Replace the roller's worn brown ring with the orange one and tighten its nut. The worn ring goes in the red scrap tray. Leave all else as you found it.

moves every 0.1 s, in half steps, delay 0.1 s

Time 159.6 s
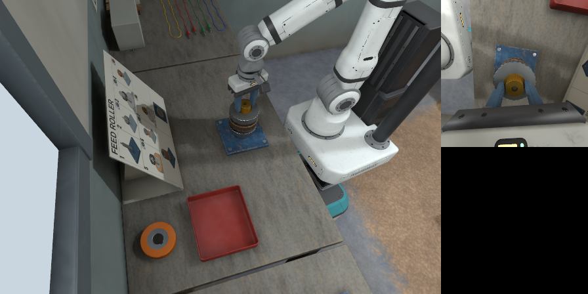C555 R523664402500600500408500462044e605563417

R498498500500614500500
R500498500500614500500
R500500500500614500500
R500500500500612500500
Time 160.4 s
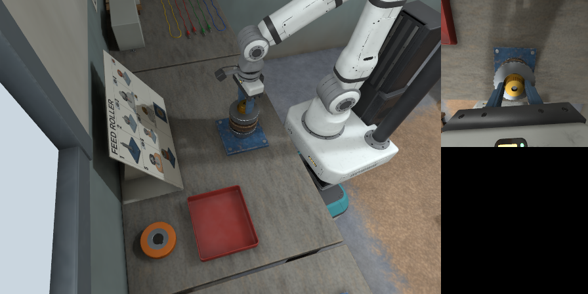C555 R524664401499600500471500596044e605563417

R500500502500614500500
R500500500500614500500
R500500500500614500500
R500498500500612500500
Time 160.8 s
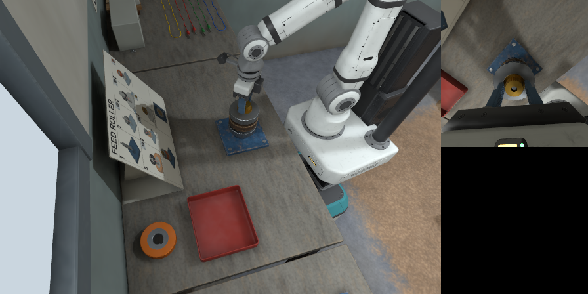C555 R523664401499600500552500585044e605563417

R500498500500612500500
R500500500500614500500
R500500500500614500500
R500500500500614500500
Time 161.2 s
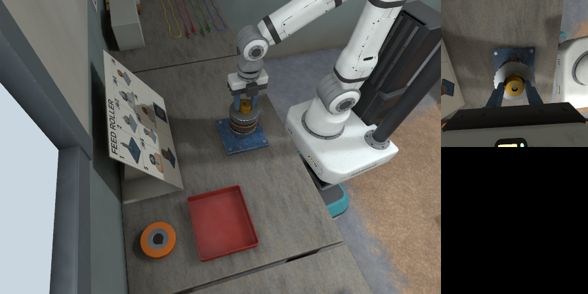C555 R523663401500600501598500519044e605563417

R500500498500614500500
R500500500500614500500
R500500500500610500500
R502500500500594500500
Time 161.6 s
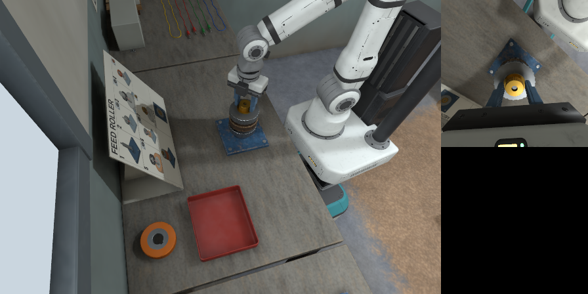C555 R523664401500600501580500439044e604563417

R502500500500566500484
R500500500500512500500
R500500500500460500500
R500498500500420502500
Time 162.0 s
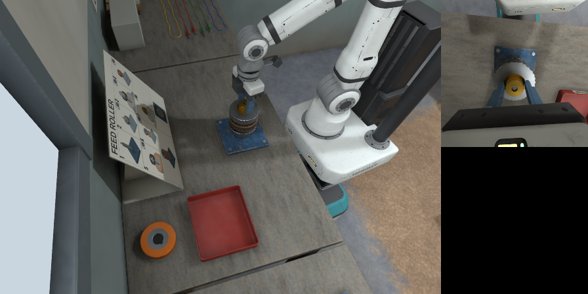C555 R523664401501600500545500411039e605563417

R500498500500396502500
R500498500500388500500
R500498500500386500500
R500498500500386500490
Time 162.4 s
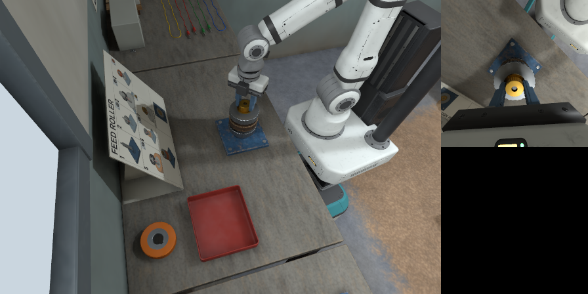C555 R523664401500600500592500460036e605563417

R500498500500386500500
R500498500500386500500
R500500500500386500500
R500500498500386500500
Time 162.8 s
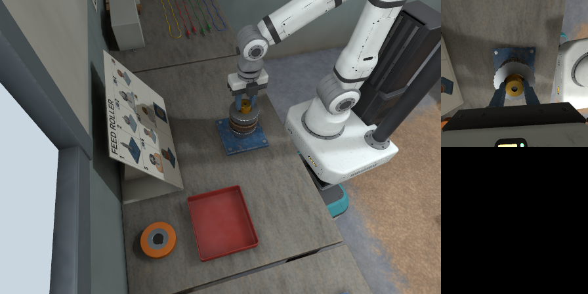C555 R523663401500600500591500541036e605563417

R502500498500388500500
R502500498500388500500
R502500500500386500500
R502500500500386500500
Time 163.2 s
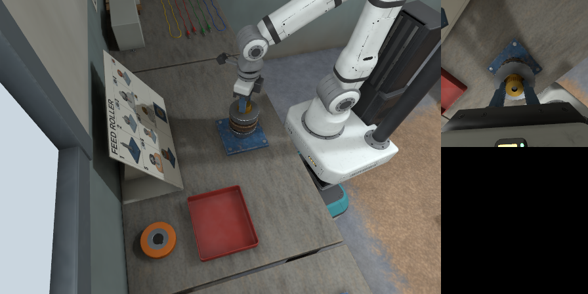C555 R523663401500600500531500595036e605563417

R502500500500386500500
R502500500500386500500
R502500500500386500500
R502500500500386500500
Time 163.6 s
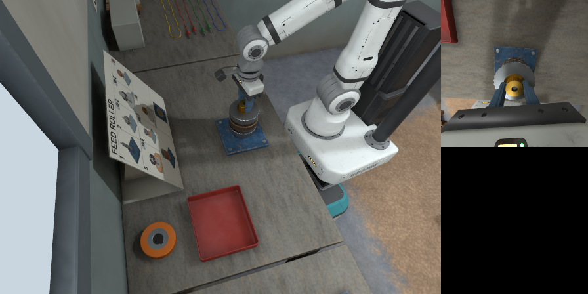C555 R523663401500600500450500587036e605563417

R502500500500386500500
R502500500500386500500
R502500502500386500500
R500500500500386500500
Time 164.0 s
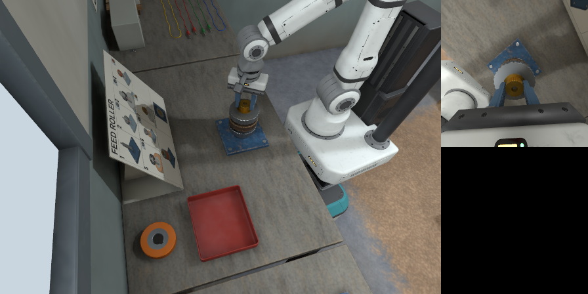C555 R523663401500600500402500521036e605563417

R500500500500386500500
R500500500500388500500
R500500500500388500500
R500500500500386500500
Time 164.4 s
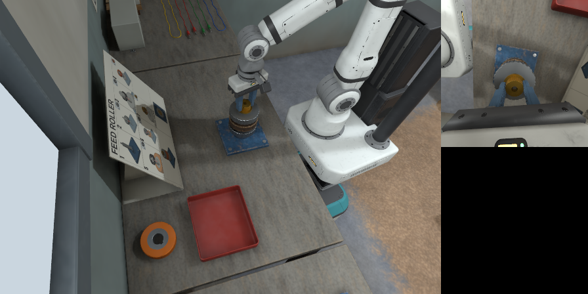C555 R523663401500600500419500441036e605563417

R500500500500388500500
R500500500500406500500
R500500500500428500500
R500500498500460500500
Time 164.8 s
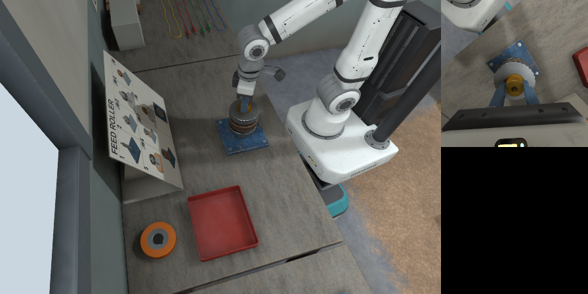C555 R523663401500600500483500401036e605563417

R500500498500486500500
hold
hold
R500500500
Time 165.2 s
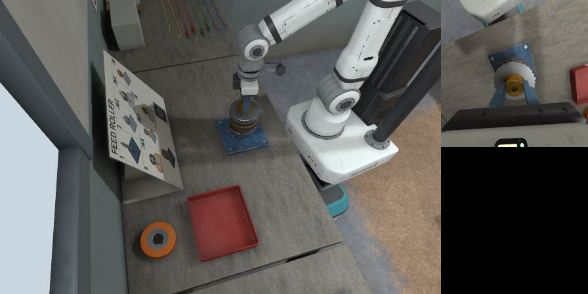C555 R523663401500600500502500400036e605563417

hold
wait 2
R500500500500526500515
R500500500500556500508
R500500500500586500500
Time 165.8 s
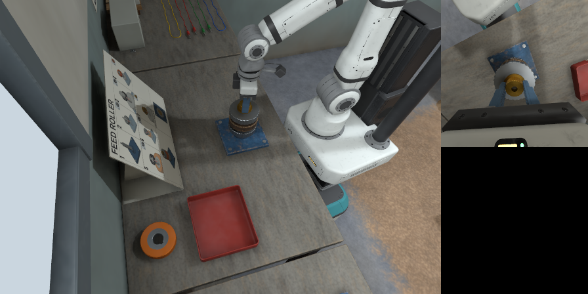C555 R523663401500600500489500401037e605563417

R500500500500604500500
R500500500500612500500
R498500500500612500500
R498500500500614500500
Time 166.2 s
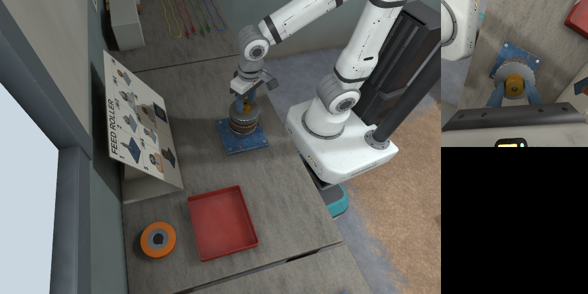C555 R523663401500600500424500435044e605563417

R500500500500614500500
R502500500500614500500
R502498500500614500500
R500498500500614500500
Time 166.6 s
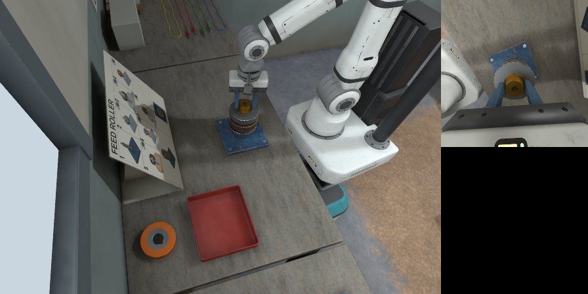C555 R523663401500600500401500513044e605563417

R500500500500612500500
R500500500500612500500
R500500500498614500500
R500500500498614500500
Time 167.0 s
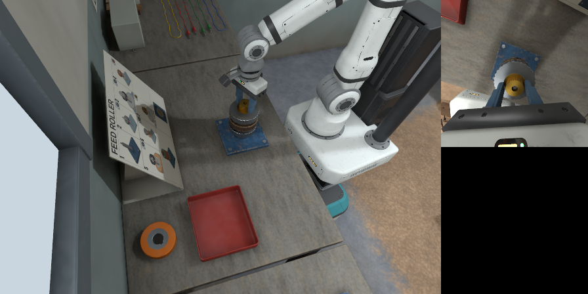C555 R524663401500600500443500582044e605563417

R500500502500614500500
R500500500500614500500
R500498500500614500500
R500500500500612500500
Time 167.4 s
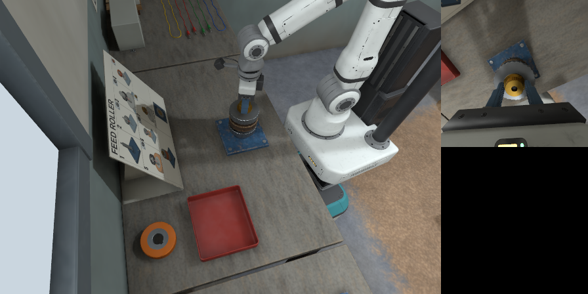C555 R524663401499600500523501597044e605563417

R500500500500612500500
R500500500500614500500
R500500500500614500500
R500500500500614500500
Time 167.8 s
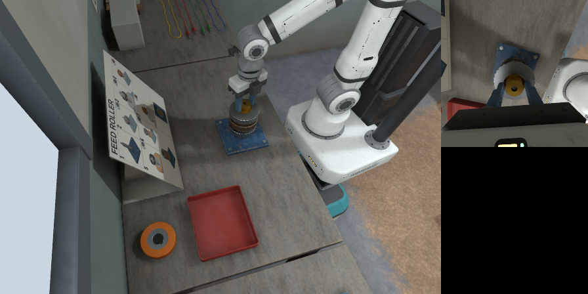C555 R523663401499600500588500548044e605563417

R500500500500614500500
R500498500500614500500
R500498500500612500500
R500500500500612500500
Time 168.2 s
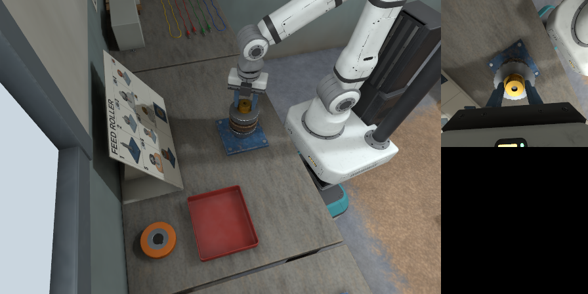C555 R523663401500600501594500467044e605563417

R500502500500610500500
R500502500500594500500
R500500500500568500484
R502498500500514500500
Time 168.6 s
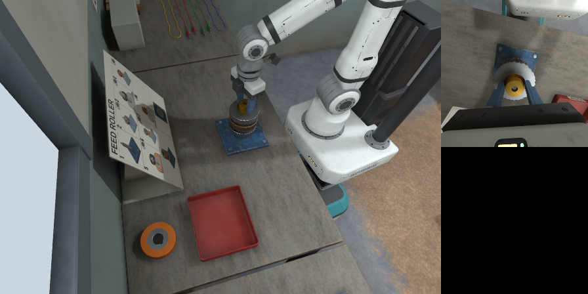C555 R523663401501600500548500412044e605563417

R500498500500460502500
R500498500500418502500
R500500500500396500500
R500500500500388500500
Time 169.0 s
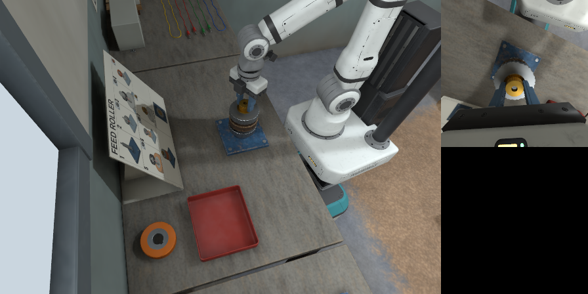C555 R523663401500600500575500434036e605563417

R500500500500386500500
R500500500502386500500
R500500500502388500500
R500500498500388500500
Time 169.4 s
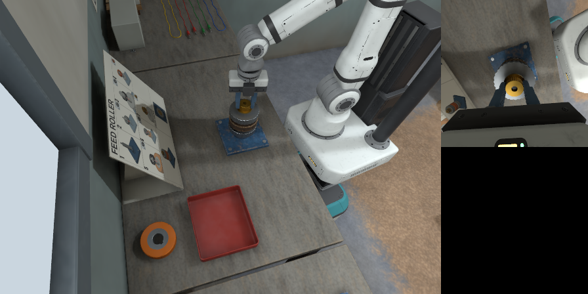C555 R523663401500600500599500511036e605563417

R500500498500386500500
R500500498500386500500
R500500498500386500500
R500500500500386500500
